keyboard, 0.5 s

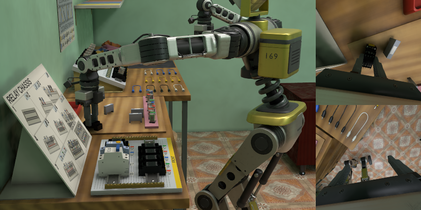R 217 311 2017, 0 100 0, 56 0 83, 110. L -243 479 1440, 0 100 0, 48 0 88, 28. Base. Camera 515, 0 28 96, 100 1 0

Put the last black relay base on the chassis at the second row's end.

L> d11 r45 s10 e8 x27
